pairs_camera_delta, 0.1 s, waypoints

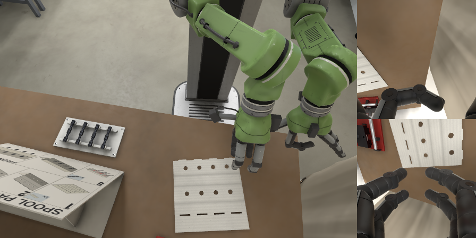R 154 96 521, 1 78 62, 15 -61 77, 24, tips 18 -20 147, 18 20 147, -18 20 147, -18 -20 147. L 325 80 602, 10 69 71, 97 8 -21, 126, tips 18 99 131, 18 -103 128, -18 22 97, -18 103 128. Base. Camera 692, -1 -45 -89

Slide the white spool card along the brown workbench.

R: position x=+15 y=+25 z=+36 rotation rx=-1.0 ry=-4.7 rz=-5.0 grip=+1 index index_x=+0 index_y=+0 index_z=+0 middle middle_x=+0 middle_y=+0 middle_z=+0 ring ring_x=+0 ring_y=+0 ring_z=+0 | L: position x=+0 y=+8 z=+16 rotation rx=+0.2 ry=-0.3 rz=-0.3 thumb thumb_x=+0 thumb_y=+0 thumb_z=+0 index index_x=+0 index_y=+0 index_z=+0 middle middle_x=+0 middle_y=+0 middle_z=+0 ring ring_x=+0 ring_y=+0 ring_z=+0 | base forward=+0 left=+0 turn_left=+0.0
